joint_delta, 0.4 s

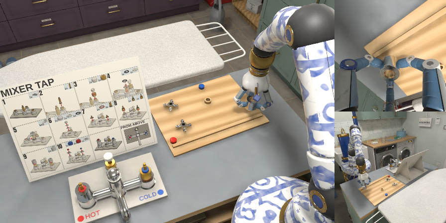R joints -2 33 -18 105 14 44 -53, 505 -95 54, 0 0 -100, 87 49 0, 35, tips 0 -27 132, 21 12 132, -22 13 133. Torso joints 532. Base. Camera -121 432 853, 64 -22 -73, -35 -94 -3

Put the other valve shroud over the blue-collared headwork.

R442456504550482490544485t500510495i486492492m515492492
